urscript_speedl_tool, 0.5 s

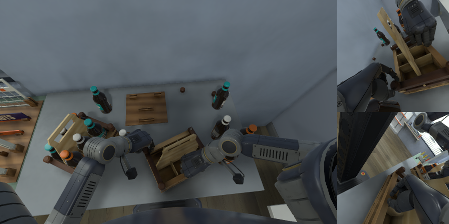R 86 687 123, -6 99 9, -89 -1 -45, 0, tips 15 36 124, 16 58 126, 6 44 74, -9 40 67, -21 39 59. L -94 661 202, 1 100 1, -75 1 -66, 4, tips 2 -33 124, 29 -59 126, 7 -45 70, -10 -42 62, -22 -40 56. Base. Head -6 60. Camera 774, 0 87 50, 100 0 0

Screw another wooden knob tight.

speedl(in_tool([0.000, 0.000, 0.000, 0.00, 0.00, 0.00]), a=5) # right
rq_move(253) # right
set_thumb([0.000, 0.000, 0.000]) # right
set_index([0.000, -0.003, -0.002]) # right
set_middle([0.000, 0.000, 0.000]) # right
set_ring([0.000, 0.000, 0.000]) # right
set_little([0.000, 0.000, 0.000]) # right
speedl(in_tool([0.000, 0.000, 0.000, 0.00, 0.00, 0.00]), a=5) # left
rq_move(204) # left
set_thumb([0.030, 0.022, 0.000]) # left
set_index([-0.031, -0.021, 0.000]) # left
set_middle([0.000, 0.000, 0.000]) # left
set_ring([0.000, 0.000, 0.000]) # left
set_little([0.000, 0.000, 0.000]) # left
set_base([0.000, 0.000, 0.000])
set_head([0.00, 0.00])
